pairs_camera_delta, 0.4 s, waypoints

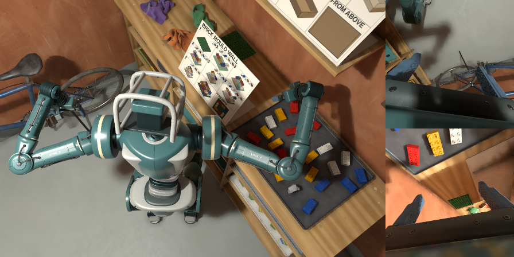R 410 -146 1301, -15 -3 99, -94 30 -14, 109. L -560 -65 1361, 0 42 91, -100 -1 1, 110. Base. Camera 1320, 0 -42 -91

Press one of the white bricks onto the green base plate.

R: position x=-14 y=+39 z=+46 rotation rx=-11.1 ry=+3.6 rz=-0.5 grip=-54 | base forward=+0 left=+0 turn_left=+0.0
